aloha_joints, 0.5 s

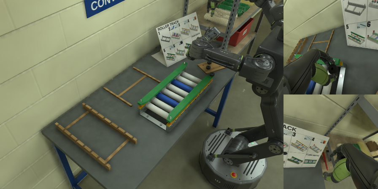R joints 110 42 -90 90 -112 101 -98, 567 -263 351, -1 0 -100, 77 -64 0, 34, tips 15 13 124, 15 81 126, 6 44 74, -10 40 66, -21 39 60. L joints 94 13 -100 98 62 -102 124, 495 42 160, -1 0 -100, -77 -64 1, 25, tips 15 -26 124, 24 -66 125, 6 -65 125, -10 -43 56, -22 -42 51. Torso joints 472. Base. Camera -111 1340 1156, 45 -56 -70, -77 -63 0
[1.637, 0.225, -1.747, 1.712, 1.083, -1.775, 2.163, 0.26, 0.015, -0.026, 0.124, 0.024, -0.066, 0.125, 0.006, -0.065, 0.125, -0.010, -0.043, 0.056, -0.022, -0.042, 0.051, 1.923, 0.728, -1.567, 1.578, -1.962, 1.761, -1.707, 0.36, 0.015, 0.013, 0.124, 0.015, 0.081, 0.126, 0.006, 0.044, 0.074, -0.010, 0.040, 0.066, -0.021, 0.039, 0.060, 0.472, 0.000, 0.000, 0.000]

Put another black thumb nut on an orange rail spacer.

[1.641, 0.221, -1.744, 1.731, 1.086, -1.789, 2.179, 0.10, 0.018, -0.043, 0.119, 0.023, -0.056, 0.123, 0.006, -0.059, 0.123, -0.010, -0.043, 0.056, -0.021, -0.041, 0.051, 1.929, 0.746, -1.562, 1.605, -1.958, 1.769, -1.699, 0.36, 0.015, 0.013, 0.124, 0.015, 0.080, 0.126, 0.006, 0.044, 0.074, -0.010, 0.040, 0.065, -0.021, 0.039, 0.060, 0.472, 0.046, 0.035, -0.001]
